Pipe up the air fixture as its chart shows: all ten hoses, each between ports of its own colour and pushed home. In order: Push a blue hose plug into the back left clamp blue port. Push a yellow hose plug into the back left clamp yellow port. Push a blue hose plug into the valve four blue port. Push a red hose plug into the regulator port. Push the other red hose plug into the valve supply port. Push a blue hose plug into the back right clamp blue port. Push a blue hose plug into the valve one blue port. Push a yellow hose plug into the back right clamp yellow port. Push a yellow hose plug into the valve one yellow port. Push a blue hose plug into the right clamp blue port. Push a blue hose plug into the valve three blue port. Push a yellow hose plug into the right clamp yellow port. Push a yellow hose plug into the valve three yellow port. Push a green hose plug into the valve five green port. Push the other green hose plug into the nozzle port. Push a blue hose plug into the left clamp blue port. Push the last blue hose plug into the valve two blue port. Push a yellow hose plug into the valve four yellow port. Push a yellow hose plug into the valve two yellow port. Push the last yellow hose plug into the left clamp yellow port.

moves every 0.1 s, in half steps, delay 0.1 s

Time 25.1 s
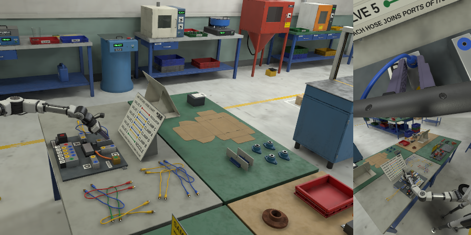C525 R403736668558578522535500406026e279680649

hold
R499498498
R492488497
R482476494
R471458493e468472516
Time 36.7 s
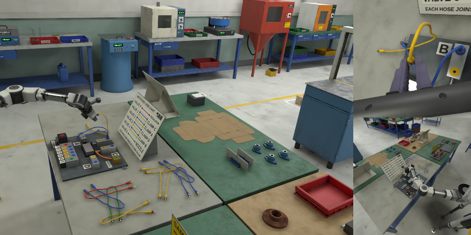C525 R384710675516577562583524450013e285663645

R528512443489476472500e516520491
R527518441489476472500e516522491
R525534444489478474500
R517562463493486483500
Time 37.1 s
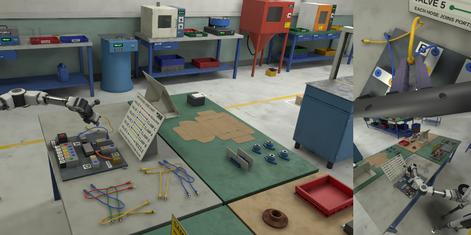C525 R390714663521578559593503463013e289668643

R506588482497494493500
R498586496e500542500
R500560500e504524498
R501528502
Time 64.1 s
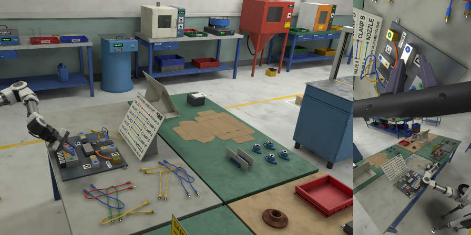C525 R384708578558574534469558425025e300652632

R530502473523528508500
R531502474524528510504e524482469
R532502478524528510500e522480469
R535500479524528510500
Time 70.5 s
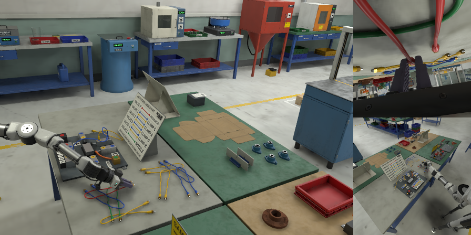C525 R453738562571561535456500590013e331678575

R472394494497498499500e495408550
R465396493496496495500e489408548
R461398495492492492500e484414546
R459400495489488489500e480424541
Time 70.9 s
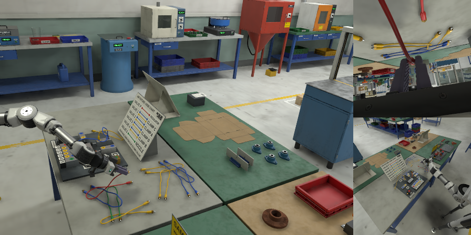C525 R446717561572560535453505588013e329661585

R456398499486486488500e476424540
R451400501486486486500e471428540
R448400500485484485500e471444545
R449402497482484484500e475472549
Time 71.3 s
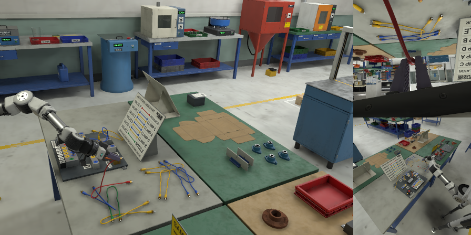C525 R436697560575555537446519582013e324647593

R453400496482484484500e479486550
R454400498482484484500e482496544
R454396499480484484500e482488536
R457396501480484484500e484496530
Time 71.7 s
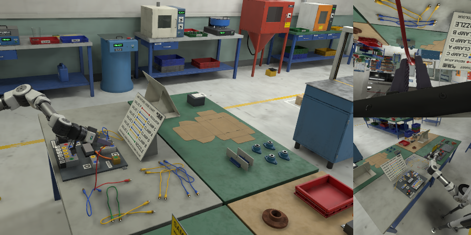C525 R426677560577552538441535572013e319644603

R461392499478482483500e487490521
R462394498478480483500e493500514
R463392500475480482500e492490508
R464396502474480480500
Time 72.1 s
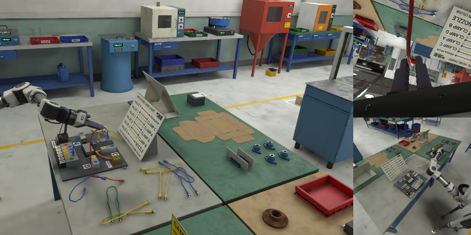C525 R419655559578549540438554557013e317643606

R467396503474480480500
R467400503474480480500
R467404503473480481500
R468410502473482481500e486466493
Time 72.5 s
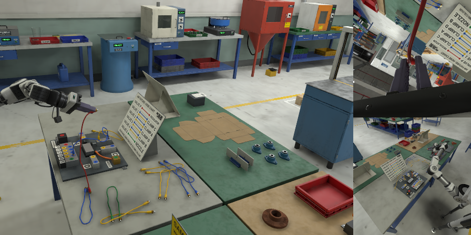C525 R412635560579545542440571536013e315637606

R475428502479486485500
R483450501485490489500
R492476501
R498492501
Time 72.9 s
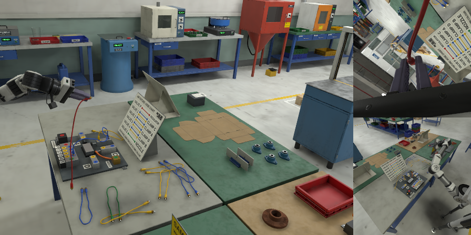C525 R409626560579544542443578526013e313633604

hold
hold
R500500500
hold
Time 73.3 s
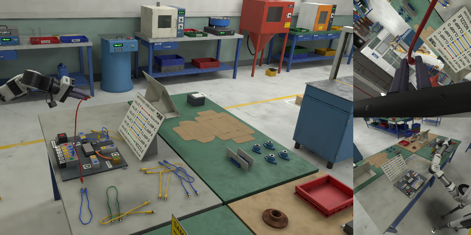C525 R409626560579544542443578526013e313633604

hold
hold
hold
hold
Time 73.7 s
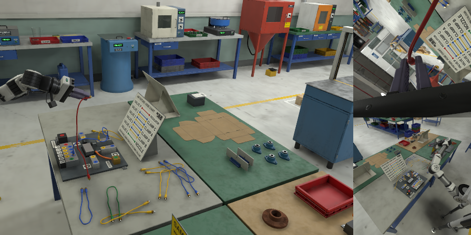C525 R409626560579544542443578526013e313633605

hold
hold
hold
hold
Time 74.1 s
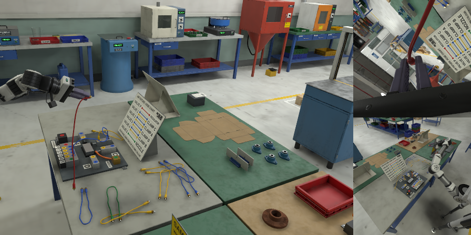C525 R409626560579544542443578526013e313633605

hold
hold
hold
hold
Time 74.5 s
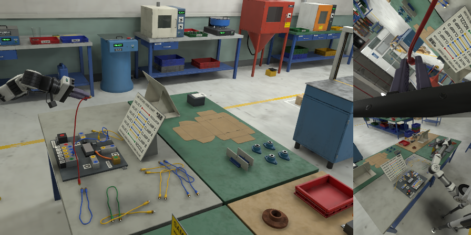C525 R409626560579544542443578526013e313633605

hold
hold
hold
hold
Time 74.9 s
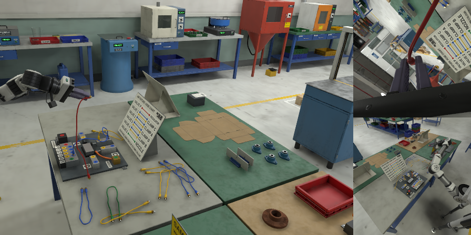C525 R409626560579544542443578526013e313633605

hold
hold
hold
hold
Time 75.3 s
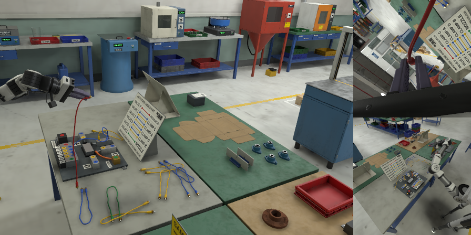C525 R409626560579544542443578526013e313633605

hold
hold
hold
hold
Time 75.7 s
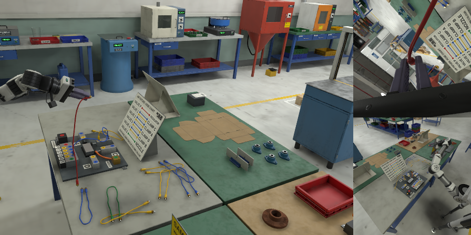C525 R409626560579544542443578526013e313633605

hold
hold
hold
hold
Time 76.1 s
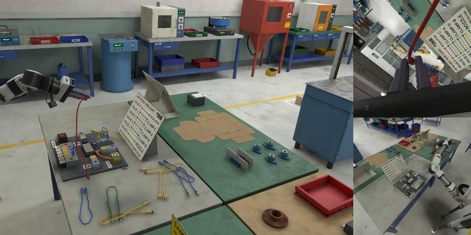C525 R409626560579544542443578526013e313633605

hold
hold
hold
hold
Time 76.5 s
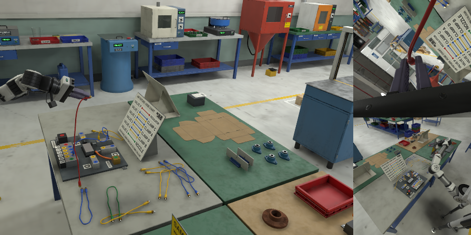C525 R409626560579544542443578526013e313633605

hold
hold
hold
hold
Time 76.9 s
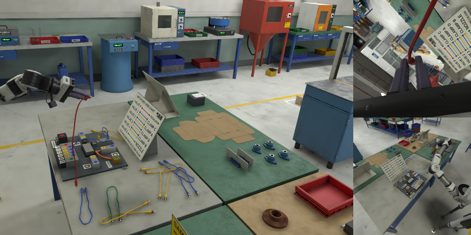C525 R409626560579544542443578526013e313633605

hold
hold
hold
hold
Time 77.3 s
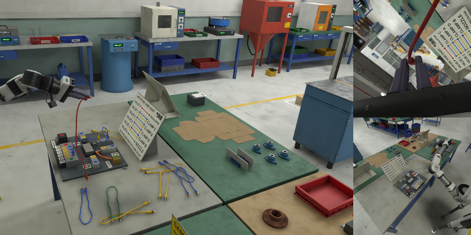C525 R409626560579544542443578526013e313633605

hold
hold
hold
hold
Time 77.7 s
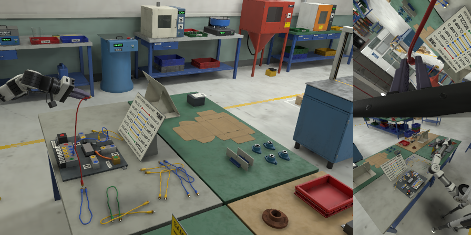C525 R409626560579544542443578526013e313633605

hold
hold
hold
hold
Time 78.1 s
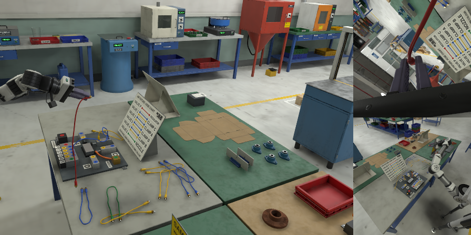C525 R409626560579544542443578526013e313633605

hold
hold
hold
hold
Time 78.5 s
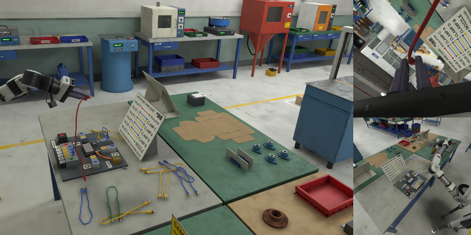C525 R409626560579544542443578526013e313633605

hold
hold
hold
hold
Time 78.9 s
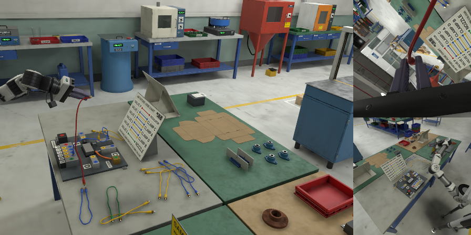C525 R409626560579544542443578526013e313633605

hold
hold
hold
hold
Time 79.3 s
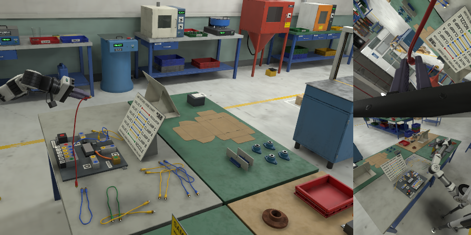C525 R409626560579544542443578526013e313633605

hold
hold
hold
hold
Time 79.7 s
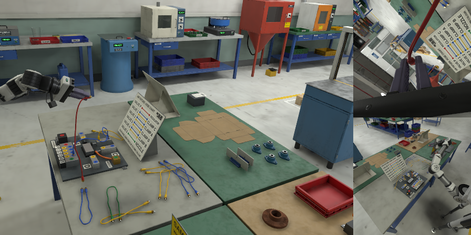C525 R409626560579544542443578526013e313633605

hold
hold
hold
hold
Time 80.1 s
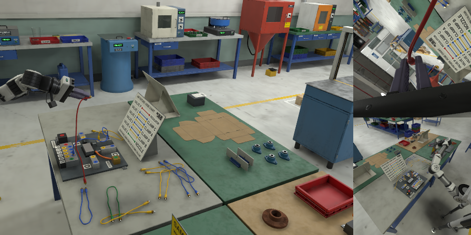C525 R409626560579544542443578526013e313633605

hold
hold
hold
hold
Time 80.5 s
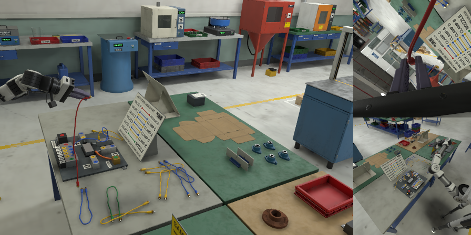C525 R409626560579544542443578526013e313633605

hold
hold
hold
hold
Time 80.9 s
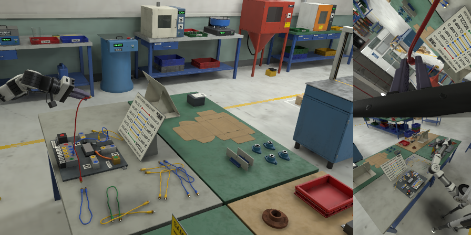C525 R409626560579544542443578526013e313633605

hold
hold
hold
hold
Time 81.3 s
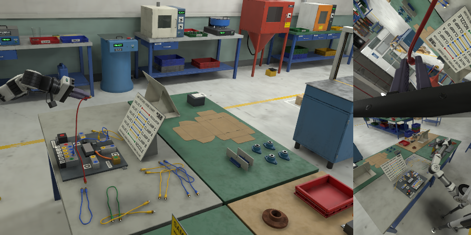C525 R409626560579544542443578526013e313633605

hold
hold
hold
hold
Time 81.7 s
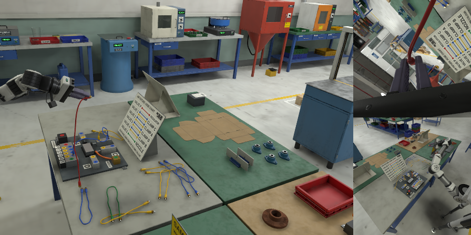C525 R409626560579544542443578526013e313633605

hold
hold
hold
hold
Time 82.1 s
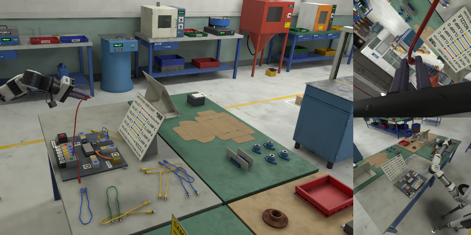C525 R409626560579544542443578526013e313633605

hold
hold
hold
hold
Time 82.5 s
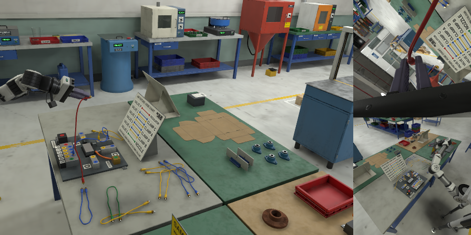C525 R409626560579544542443578526013e313633605

hold
hold
hold
hold
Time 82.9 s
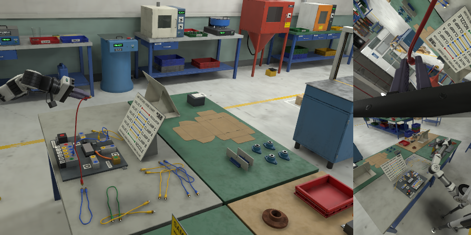C525 R409626560579544542443578526013e313633605

hold
hold
hold
hold
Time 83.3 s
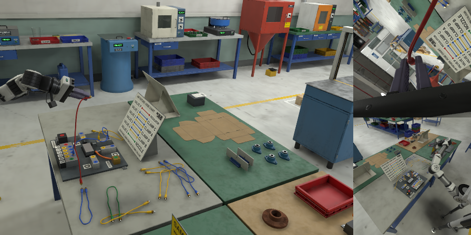C525 R409626560579544542443578526013e313633605

hold
R477494507494496496500
R452488515488490492500
R426480524483486490500
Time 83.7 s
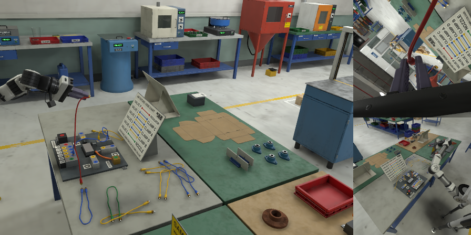C525 R403625562579543543445581520013e312633607

R413476530478484488500
R403476538475482487500
R401476543475480487500e464496549
R401476550475478487500e462498548
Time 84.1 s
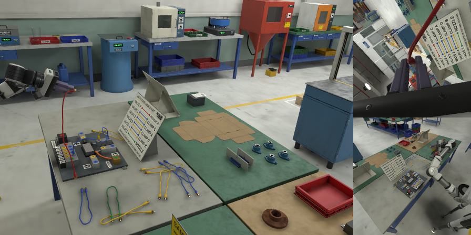C525 R386620568579543545451587502013e305633617

R404476555474476485500e462502548
R411482563474476485500e450500551
R419486570473476483500e434488555
R431492578473476483500e427490558
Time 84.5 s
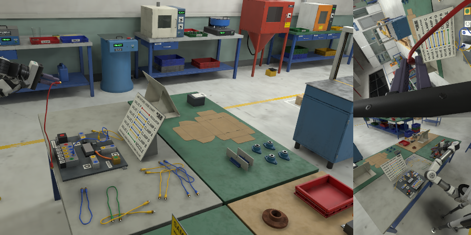C525 R366616582576542550465591477013e295632627

R440496585474476485500e429500558
R450500594474474485500e421504554
R456500598476474484500e402492551
R457498600478472483500e400492546
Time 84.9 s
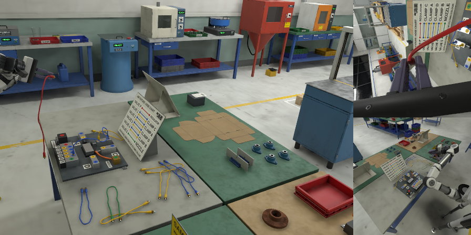C525 R357616598572542555479589459013e278632638

R457498600478472483500e404496540
R460502601478472483500e413506536
R460502603479472485500e425520533
R459502604480472484500e425518527
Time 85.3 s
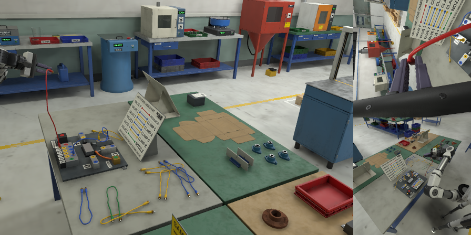C525 R347616622565543563502581442013e260633646

R459500604480472484500e420514520
R456500603482470482500e428518519
R454502603482470482500e439528519
R459502604482472482500e431514511
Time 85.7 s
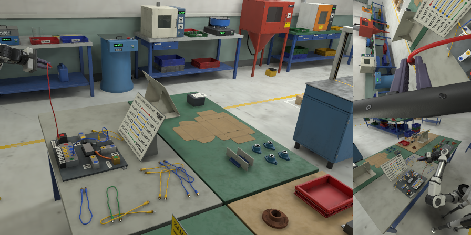C525 R339616640558544569521573435013e246637650

R461502605482472482500e433510506
R462500602483472481500e450518505
R463502600483472481500e467530509
R469504602483472481500e476530510
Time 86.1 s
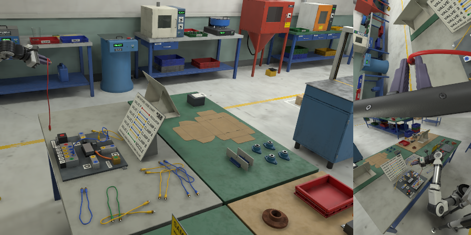C525 R330617663549546574546559433013e235641651

R473506602483472479500e484526509
R479510602483472479500e490526508
R484512602483472479500e496524506
R488516602485472480500e502524506
